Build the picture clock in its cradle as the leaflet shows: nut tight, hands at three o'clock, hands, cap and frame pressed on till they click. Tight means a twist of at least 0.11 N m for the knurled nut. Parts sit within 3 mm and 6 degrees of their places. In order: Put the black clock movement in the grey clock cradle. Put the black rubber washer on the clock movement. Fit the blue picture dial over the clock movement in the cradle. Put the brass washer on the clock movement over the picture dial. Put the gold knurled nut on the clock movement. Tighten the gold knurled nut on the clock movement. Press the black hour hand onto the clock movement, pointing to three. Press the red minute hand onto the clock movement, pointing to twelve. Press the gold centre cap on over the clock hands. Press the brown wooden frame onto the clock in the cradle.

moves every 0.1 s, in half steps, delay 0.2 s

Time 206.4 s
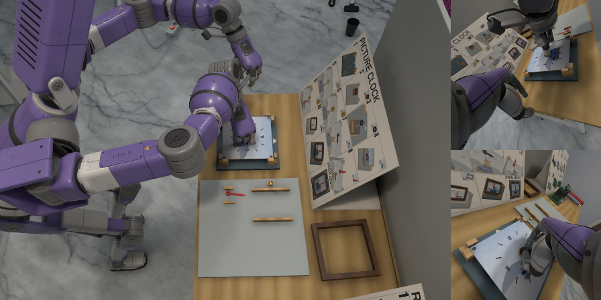C560 R505746403504600507537505407002t517533607i519556608m507545562r490543556e468685355 L506738452500600499436501576016t515475625i515432625m506457574r490459566e424705497

R500494500
Rt503512494
hold
hold
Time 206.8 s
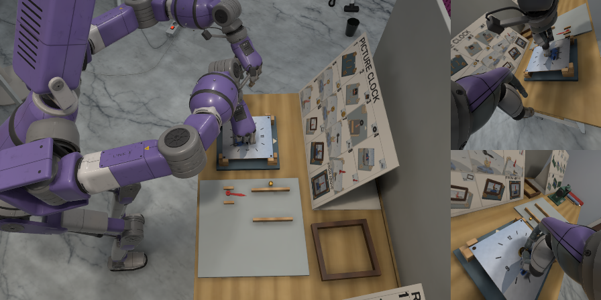C560 R505746404504600507537505407002t517533607i519556608m507545562r490543556e468684355 L506738452500600499436501576016t515475625i515432625m506457574r490459566e424705497

hold
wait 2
R500502500
R498504501
hold
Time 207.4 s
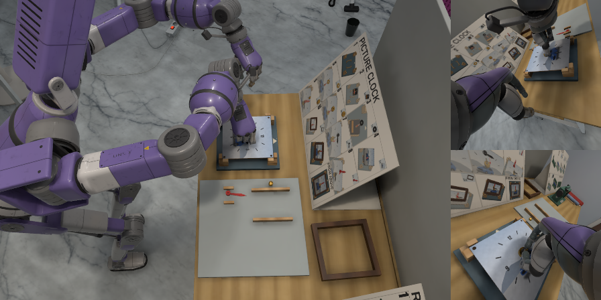C560 R505745403504600507537505407002t517533607i519556608m507545562r490543556e468684355 L506738452500600499436501576016t515475625i515432625m506457574r490459566e424705497

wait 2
Rt502506497i501494497
Rt499500500i500499500
Rt500499500i500501500
Rt500498500i500502500
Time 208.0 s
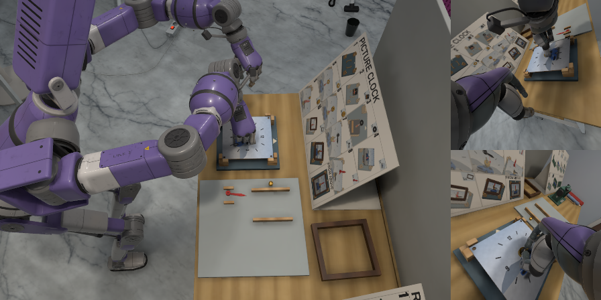C560 R505746403504600507537505407002t517533607i519556608m507545562r490543556e468685355 L506738452500600499436501576016t515475625i515432625m506457574r490459566e424705497

R500500500t500497500i500503500
Rt500496500i500503500
Rt500492501i499510499m500499504r500499504
Rt499489500i498514499m500499506r500498506
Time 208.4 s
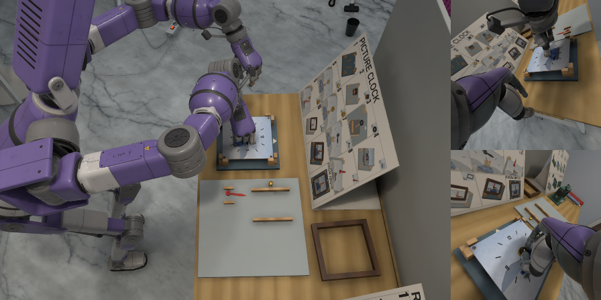C560 R505746404504600507537505407006t517531607i519559609m507545562r490543556e468684355 L505738452500600499436501576016t515475625i515432625m506457574r490459566e424705497

Rt499492499i498511499m500501507r501497507
Rt500497499m500500506r500499505
Rm500500505r500500504
Rm499499504
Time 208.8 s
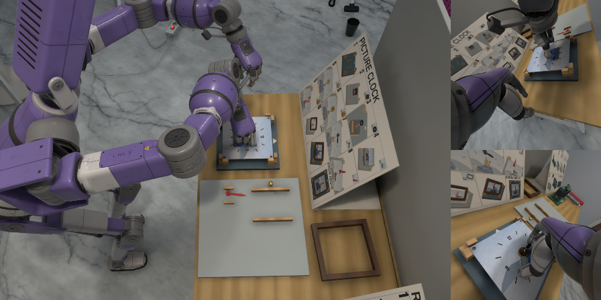C560 R505746404504600507537505407023t516521607i517572608m507544569r490540562e468685355 L506738452500600499436501576016t515475625i515432625m506457574r490459566e424705497

R500492500r500500502
R500478500500498500500
R495466487500494500500m500500501
R484460467500490500500e497460456
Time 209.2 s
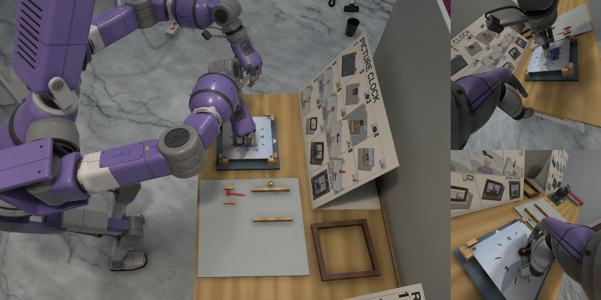C560 R505745403504600507537505407022t517521607i517572607m506544574r490540566e468684355 L506738452500600499436501576016t515475625i515432625m506457574r490459566e424705497

R481466458500482500500e494448448
R485482463498470501500e494462448
R488496470496464502500e494478448
R488504470496462502500
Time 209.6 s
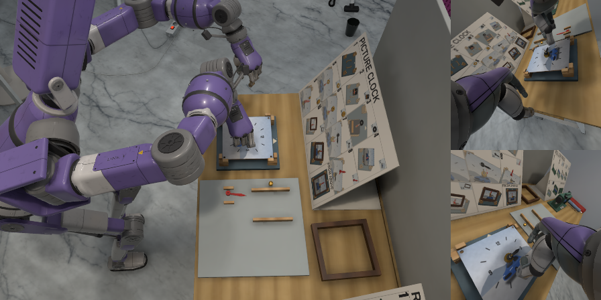C560 R502737397504600507547504412022t517521607i517572607m506544574r490540566e467677347 L506738452500600499436501576016t515475625i515432625m506457574r490459566e424705497

R487502469498460501500
R486504465498462501500
R484506461498462501500
R483506459498462501500
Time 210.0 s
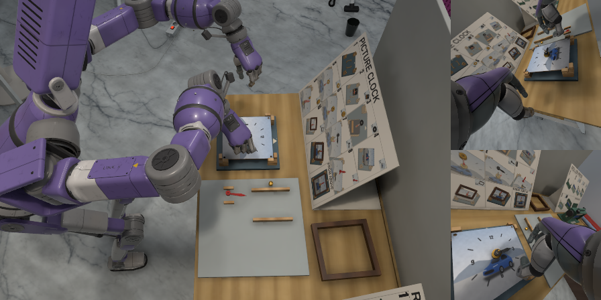C560 R499738390501600506571503429022t517521607i517572607m506544574r490540566e466673336 L506738452500600499436501576016t515475625i515432625m506457574r490459566e424705497

R483506457498462501500
R483508457498462501500
R481508458498462501500
R481508460497462499500
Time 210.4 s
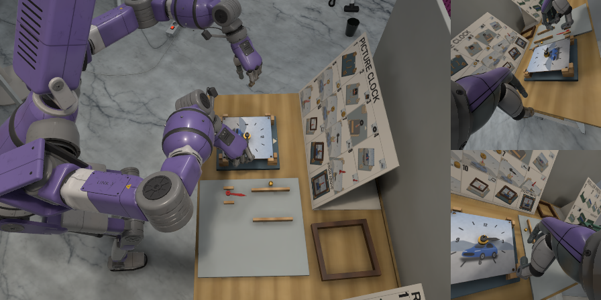C560 R495739381500600504588502452022t517521607i517572607m506544574r490540566e463674321 L506738452500600499436501576016t515475625i515432625m506457574r490459566e424705497

R484506461497464499500
R485506463497462499500
R486508467497462499500
R485508469497462499500
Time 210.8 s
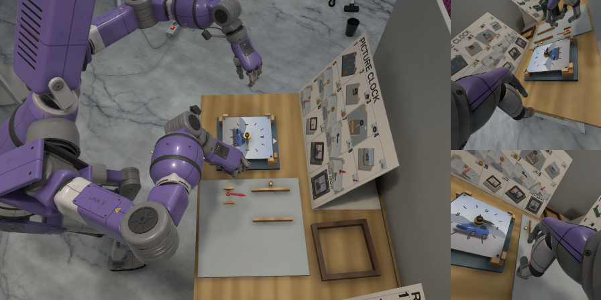C560 R492741373500600502598501479022t517521607i517572607m506544574r490540566e457676306 L506738452500600499436501576016t515475625i515432625m506457574r490459566e424705497

R484512466498466501500
R481518458500470500500
R481524460500476500500e453520448
R488530475500482500500
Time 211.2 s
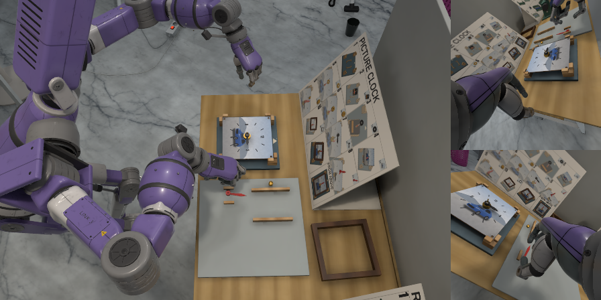C560 R488743365500600500600500506022t517521607i517572607m506544574r490540566e448680292 L506738452500600499436501576016t515475625i515432625m506457574r490459566e424705497

R495526489500488500500
hold
hold
hold
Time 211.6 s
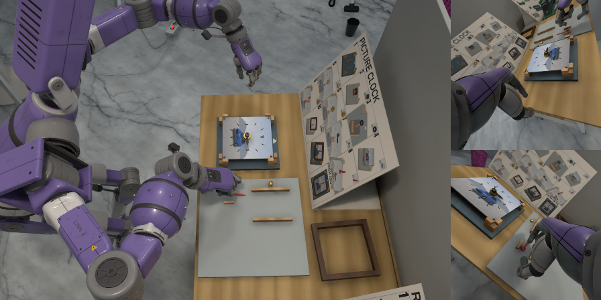C560 R486749360500600500598500518022t517521607i517572607m506544574r490540566e441684284 L506739452500600499436501576016t515475625i515432625m506457574r490459566e424705497

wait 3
R513510499t500505499i500495500
R525520498
R527528498t500505500
R521528498500498500500i501495500
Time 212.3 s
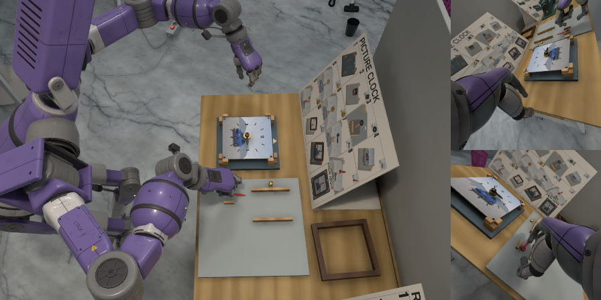C560 R487749360500600500598500518021t517522607i517571607m506544574r490540566e442685284 L505738452500600499436501576016t515475625i515432625m506457574r490459566e424705497

R511526500i501495500
R504520500500500500500t501501500
R500510500t501503500i500498500
Rt501504500
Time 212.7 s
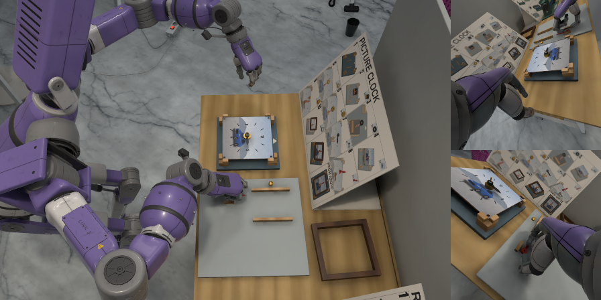C560 R491755360500600500598500519012t517527607i518565608m506544574r490540566e443687286 L506738452500600499436501576016t515475625i515432625m506457574r490459566e424705497

Rt500501499i500498499m500500499
Rt500503498i501495498m500500497r500500497
Rt500505497i501493497
Rt500503499i500496499m500500497r500500497
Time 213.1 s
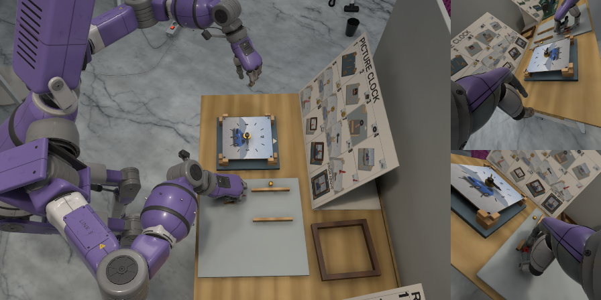C560 R491756360500600500598500518008t518530606i518563608m506544574r490540566e444688286 L506738452500600499436501576016t515475625i515432625m506457574r490459566e424705497

Rt500502502i500498502m500500503r500500502
Rt500498502i500502502m500500503
Rt500501500i500499500m500500502r500500501
Rm500500497r500500498
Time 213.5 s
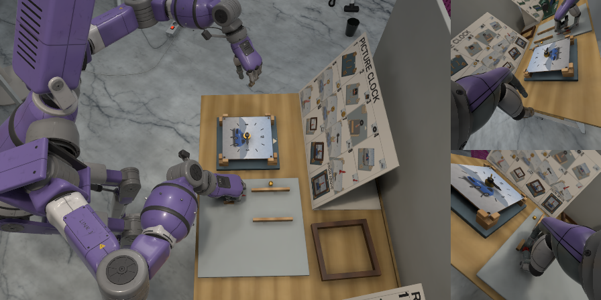C560 R491756360500600500598500518003t518533605i519558606m506543571r490540563e444688286 L506738452500600499436501576016t515475625i515432625m506457574r490459566e424705497

Rt500504498i500495498r500500497
Rt500503499i500497499m500500497r500500497
Ri500496499m500500497r500500497
Rt501504499i501496499m500500497r500500497
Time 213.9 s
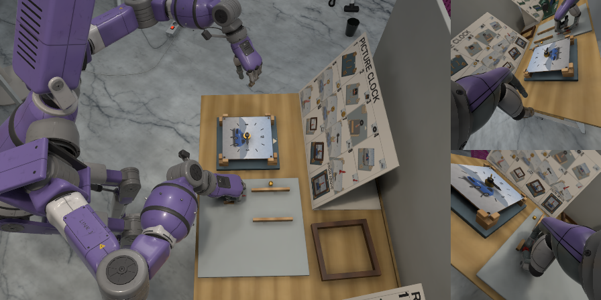C560 R491756360500600500598500518002t518534605i518558607m506543571r490540563e444688286 L506738452500600499436501576016t515475625i515432625m506457574r490459566e424705497

Rm500500497r500501497
Ri501495498m500500497r500501497
R500500500t500506498m500500497r500501497
R500492500i501494497m500500497
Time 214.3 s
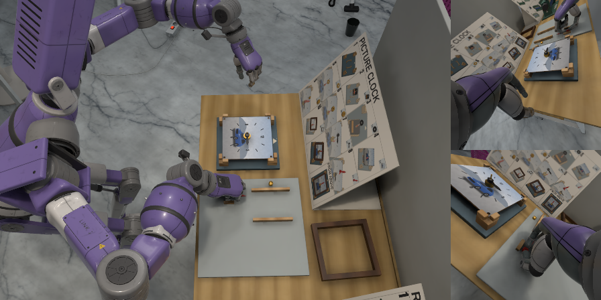C560 R491756360500600500598500518002t518534606i519558608m506543568r490541560e444687286 L505738452500600499436501576016t515475625i515432625m506457574r490459566e424705497

R501478502t500506497m500501498r500501498
R503462514t500506497i501493496m500501498
R510450530500498500500e519470525
R522450558500494500500e537458548
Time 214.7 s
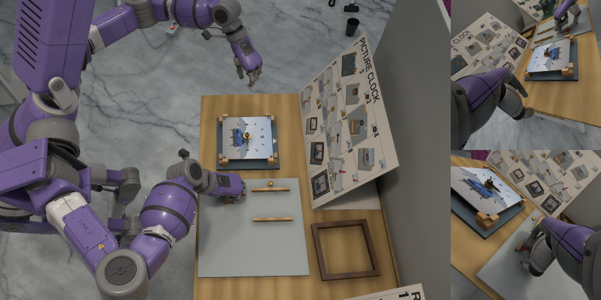C560 R492754360500600500598500518001t518534606i519558608m506544564r490542557e443687286 L506738452500600499436501576016t515475625i515432625m506457574r490459566e424705497

R530456583500490500500
R532464595500490500500
R533464597500490500500
R532472593500490500500
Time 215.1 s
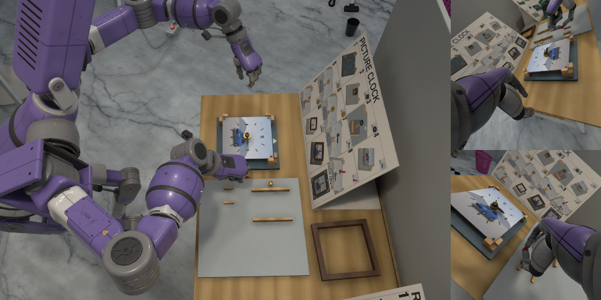C560 R495744372500600500597500522002t517534606i518558608m506544563r490542556e450680295 L505739452500600500436500576016t515475625i515432625m506457574r490459566e424705497

R531476587501490497500e535482574
R526482574501490497500e526486563
R517490551500492500500e516492545
R513496536
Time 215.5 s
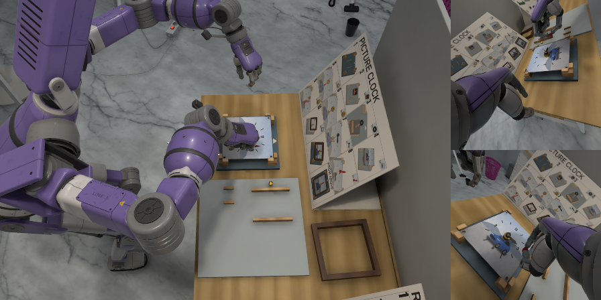C560 R502738392500600500596500530002t517534606i518558608m506544563r490542556e460675312 L506738452500600500436501576016t515475625i515432625m506457574r490459566e424705497

R511498528
R509504522
R506510521
R505516513501498497500
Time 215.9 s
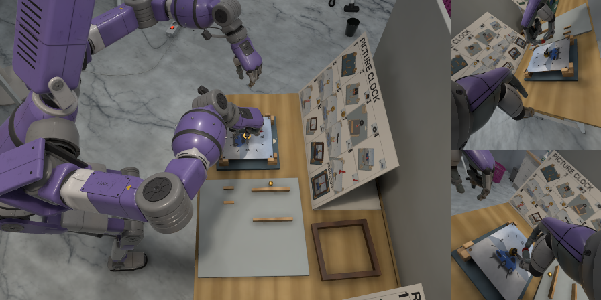C560 R506736401499600500594501533002t517534606i518558608m506544563r490542556e463674321 L506738452500600499436501576016t515475625i515432625m506457574r490459566e424705497

R502520504
R499516498
hold
hold
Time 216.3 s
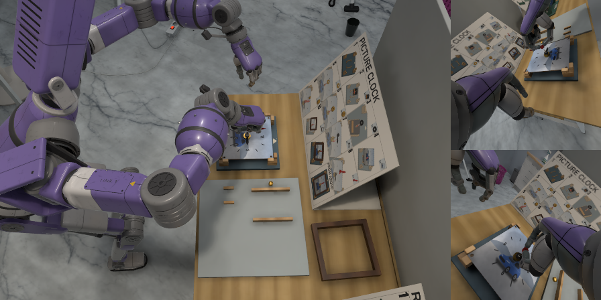C560 R507739404500600500594500534002t517534606i518558608m506544563r490542556e464676323 L506738452500600499436501576016t515475625i515432625m506457574r490459566e424705497

hold
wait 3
R500500500503500501500
R500502500506500500500
R497502499508498499500
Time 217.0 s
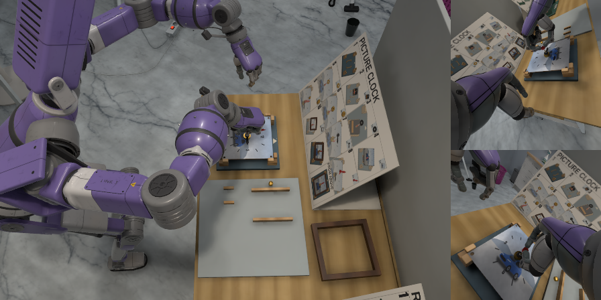C560 R507740404501600500594499534002t517534606i518558608m506544563r490542556e464676323 L506738452500600499436501576016t515475625i515432625m506457574r490459566e424705497

R497502499508498499500
R499504498
R500506500
hold
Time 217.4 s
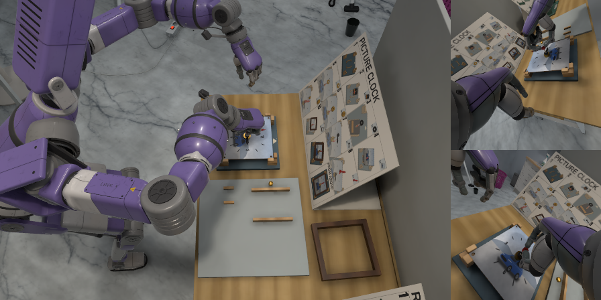C560 R506740404501600506594497534002t517534606i518558608m506544563r490542556e464678321 L506738452500600499436501576016t515475625i515432625m506457574r490459566e424705497

hold
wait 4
R498500501500498500500
R497502499500496500500
R499506498
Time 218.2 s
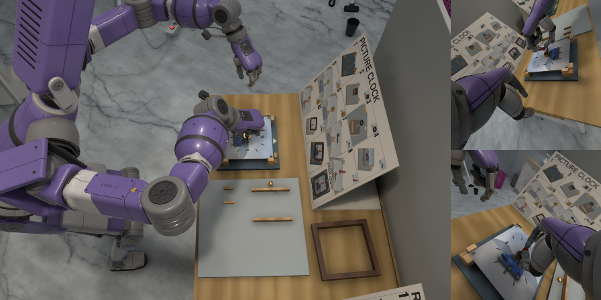C560 R506741404501600506594497535002t517534606i518558608m506544563r490542556e464678320 L506738452500600499436501576016t515475625i515432625m506457574r490459566e424705497

R499510498
hold
R500502500
hold
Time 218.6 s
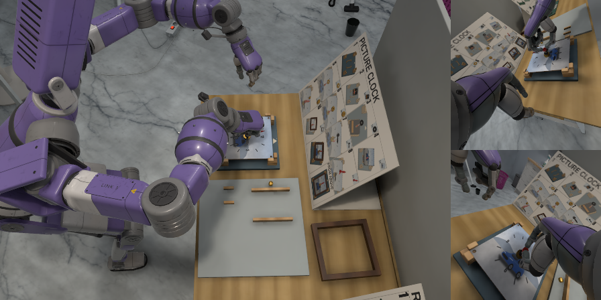C560 R506742404501600506593497536002t517534606i518558608m506544563r490542556e464679320 L506738452500600499436501576016t515475625i515432625m506457574r490459566e424705497

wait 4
R500502500500502500500t501509496i502490494m500501500
R500506500500504500500t501511495i502489493r500501500
R500508500t502511495
R500508500e501500502
R500506500e500494506
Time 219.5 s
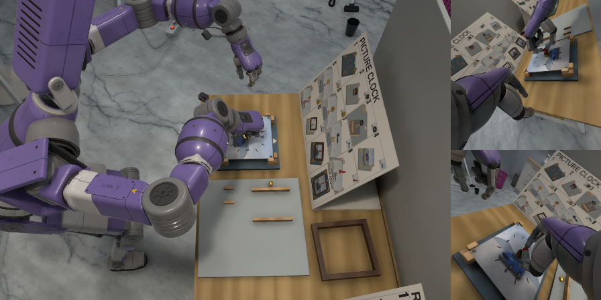C560 R506743404501600506594497535002t517534606i518557608m506545563r490543556e464680320 L506738452500600499436501576016t515475625i515432625m506457574r490459566e424705497

Re500494504
hold
hold
hold
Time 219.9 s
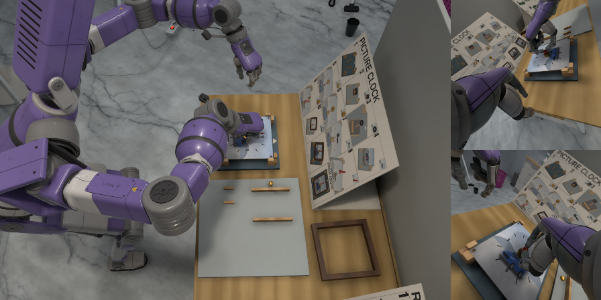C560 R506744404501600506594497534002t518534607i518557608m506545563r490543556e464679321 L506739452500600499436501576016t515475625i515432625m506457574r490459566e424705497

hold
hold
R500500500500494500500
R500500500500490500500
R500504500500492500500
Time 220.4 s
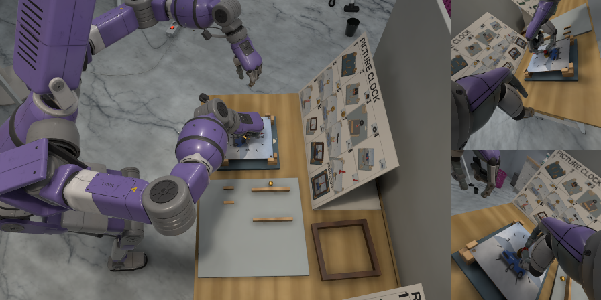C560 R506744404501600506594497534002t518534607i518557608m506545563r490543556e464679321 L506738452500600499436501576016t515475625i515432625m506457574r490459566e424705497

R500510500
R500512500
R500512500
R500512500
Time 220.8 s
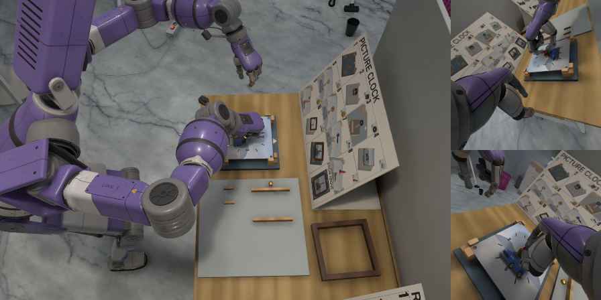C560 R506745404501600506592497539002t518534606i518558608m506545563r490543556e464680320 L505738452500600499436501576016t515475625i515432625m506457574r490459566e424705497

hold
R500506500
R500502500
R500498500
R500494500
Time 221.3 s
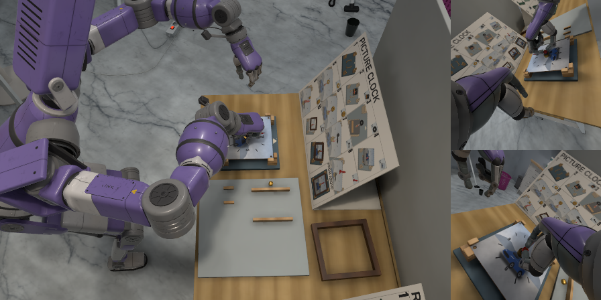C560 R506745404501600506592497539002t518534606i518557607m506545563r490543556e464680320 L505738452500600499436501576016t515475625i515432625m506457574r490459566e424705497

R500494500
R500494500
hold
hold
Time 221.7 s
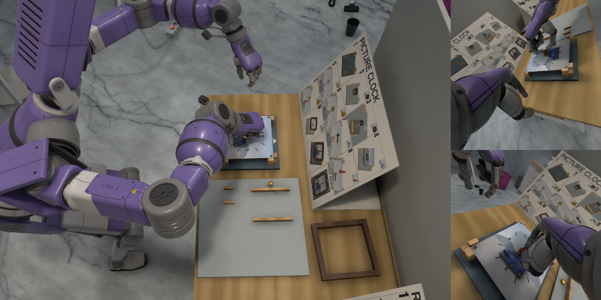C560 R506744404501600506592497539002t518534607i518557608m506545563r490543556e464680320 L506738452500600499436501576016t515475625i515432625m506457574r490459566e424705497

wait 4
R500502500
R500504500
R500504500
hold
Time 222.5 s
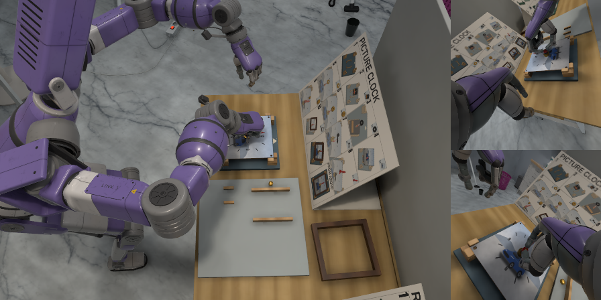C560 R506744404501600506592497539002t518534607i518557608m506545563r490543556e464679320 L506738452500600499436501576016t515475625i515432625m506457574r490459566e424705497

hold
Rt500508496i502491495
Rt500503499i501497499
Rt500499500i500501500
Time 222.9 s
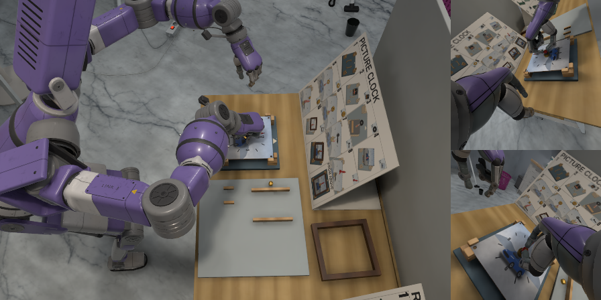C560 R506745404501600506592497539002t518534607i518558608m506545563r490543556e464680320 L506738452500600499436501576016t515475625i515432625m506457574r490459566e424705497

Rt500498500i499502500
Rt500497501i499503500
Rt500495500i499505500m500499502r500499502
Rt499491501i499510500m500499505r500498506
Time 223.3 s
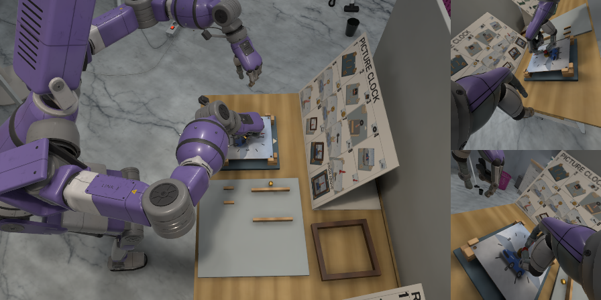C560 R506744404501600506592497539004t518533606i518559608m506545563r490543556e464680320 L506738452500600499436501576016t515475625i515432625m506457574r490459566e424705497

Rt499491500i499512499m500500506r500497507
Rt499492501m500500506r500498506
Rt499496500m500500506r500499504
Rt499498499m500499505r500500503
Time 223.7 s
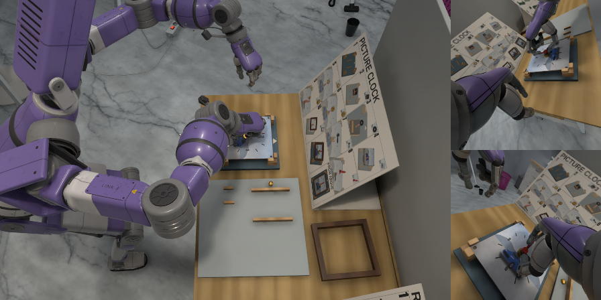C560 R506744404501600506592497539018t517524607i517570608m506545568r490541562e464680320 L506738452500600499436501576016t515475625i515432625m506457574r490459566e424705497

hold
R500498500
R500486500
R501474497500502500500
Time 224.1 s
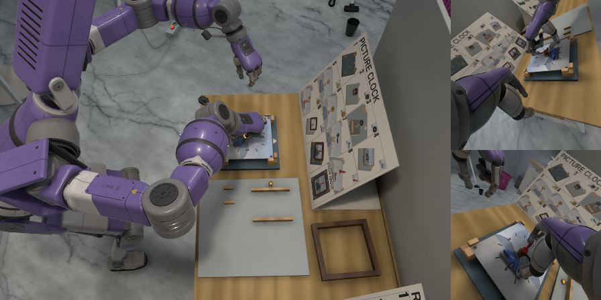C560 R506744404501600506592497539022t516521606i517573607m506544574r490540566e464680320 L506738452500600499436501576016t515475625i515432625m506457574r490459566e424705497

R506470478500506500500
R514472455498510501500
R522486433496520502500e483488464
R529502419496530502500e483494464
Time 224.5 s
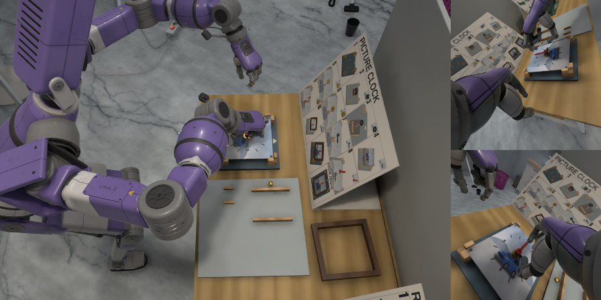C560 R507739401501600506593497537022t516521606i517573607m506544574r490540566e463678318 L506738452500600499436501576016t515475625i515432625m506457574r490459566e424705497

R534516408494534502500e485506463
R533522406494534502500e486512467
R529526417496528502500e485508469
R523532430496522500500
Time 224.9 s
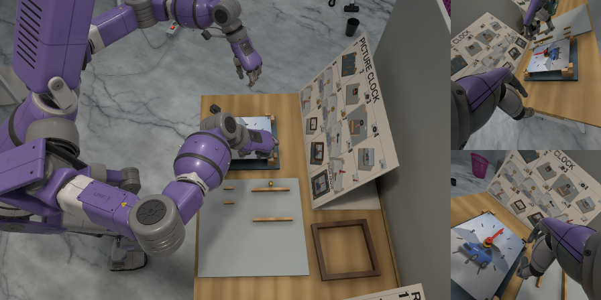C560 R513740383500600502599499516022t516521606i517573607m506544574r490540566e460677310 L506738452500600499436501576016t515475625i515432625m506457574r490459566e424705497

R514532455497514499500
R506532478498508501500
R502522495
R500508500500502500500
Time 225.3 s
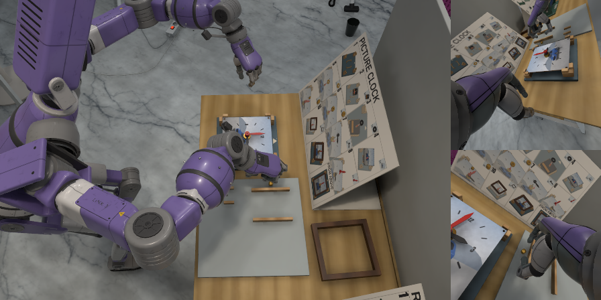C560 R518747370500600501600500502022t516521606i517573607m506544574r490540566e457680304 L506738452500600499436501576016t515475625i515432625m506457574r490459566e424705497

hold
R500500500
hold
hold
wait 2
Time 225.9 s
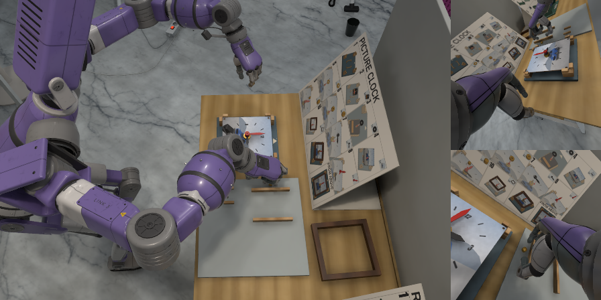C560 R518749369500600500600500500022t516521606i517573607m506544574r490540566e458682304 L506738452500600499436501576016t515475625i515432625m506457574r490459566e424705497

R511508495t501505500i500495500
R521520489t501510500i501490500
R521528489500498500500t500504499i500496499
R516528491t500498500i500499500
R509524496t500499500i500497500
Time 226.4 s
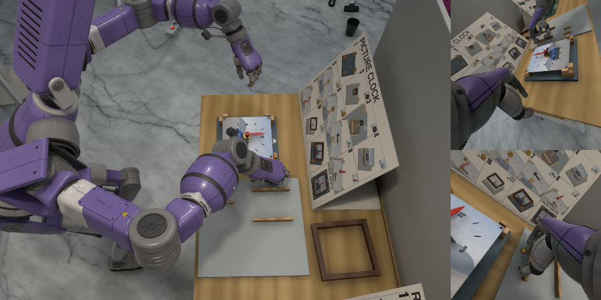C560 R521751368500600500600500501013t517527606i517566607m506544574r490540566e458683305 L506738452500600499436501576016t515475625i515432625m506457574r490459566e424705497

R502520499i500496501
R500510500t500504500
R500504500t500504500
Rt501505499i501495498m500500499
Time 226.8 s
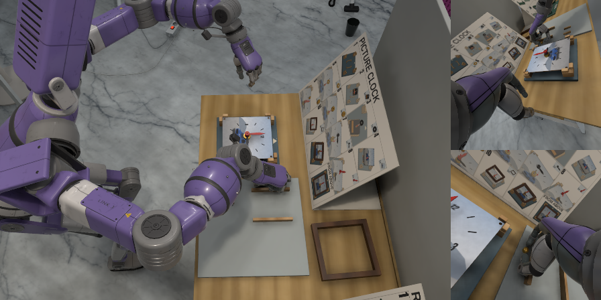C560 R522756367500600500600500501012t517527606i518564608m506544574r490540566e459686305 L506738452500600499436501576016t515475625i515432625m506457574r490459566e424705497

R500500500t501509496i502490495m500500497r500500497
Rt500502500i500498500m500500501r500500501
Rt500501501i500497502r500500501
Rt500498501i500501501m500500502
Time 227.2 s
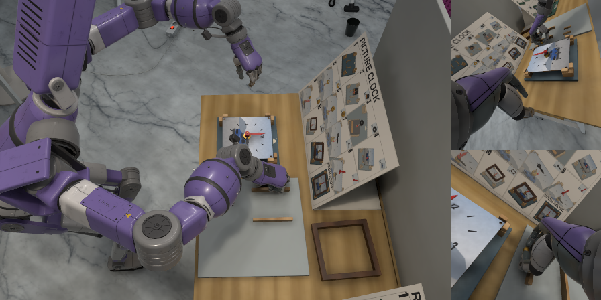C560 R522756367500600500600500501003t518533605i519558605m506544572r490540564e459686305 L506738452500600499436501576016t515475625i515432625m506457574r490459566e424705497

Rt500501499i500498499m500500498r500500498
Rt501503498i501496497m500500497r500500497
Rm500500497
Rt500505499i501495499m500500497r500500497
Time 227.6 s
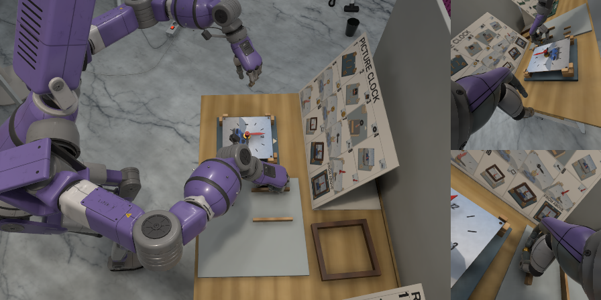C560 R522756367500600500600500501003t518533605i518558607m506543573r490540565e459686305 L506738452500600499436501576016t515475625i515432625m506457574r490459566e424705497

Rm500500497r500500497
Ri501494498m500500497
Rt500506498i501494497m500500497r500501497
Ri501493497m500500497
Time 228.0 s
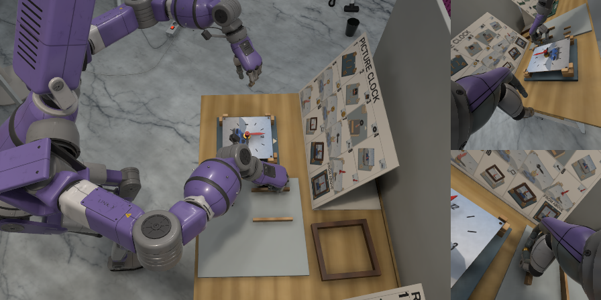C560 R522756367500600500600500501002t518534606i519557607m506543569r490540561e459686305 L505738452500600499436501576016t515475625i515432625m506457574r490459566e424705497

R500500500
R500492500m500500497r500501497
R498480501
R494462511500498500500e497474503
